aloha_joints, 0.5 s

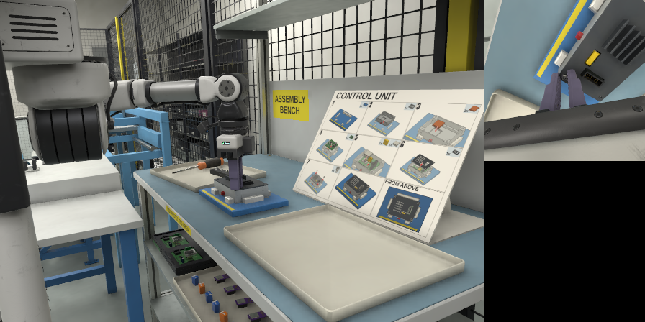R joints -70 96 84 130 82 91 -1, 605 32 914, 0 0 -100, 86 52 0, 12. Torso joints 609. Base. Camera 48 -628 1145, 65 74 -20, 75 -66 -5
[-1.225, 1.667, 1.469, 2.265, 1.435, 1.591, -0.016, 0.11, 0.609, 0.000, 0.000, 0.000]

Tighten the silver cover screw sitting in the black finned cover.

[-1.233, 1.741, 1.501, 2.265, 1.397, 1.516, -1.208, 0.11, 0.609, 0.000, 0.000, 0.000]
